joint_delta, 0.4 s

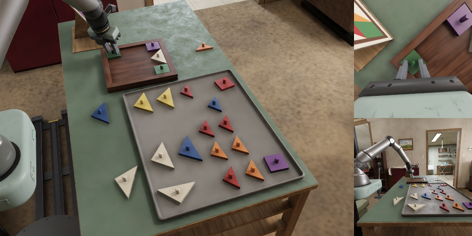R joints -43 47 11 89 -16 30 12, 450 495 45, 18 21 -96, 77 -64 0, 28. Torso joints 484. Base. Camera 395 -687 800, 18 68 -71, 95 -29 -5

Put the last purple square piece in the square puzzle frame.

R511475509502506524489500
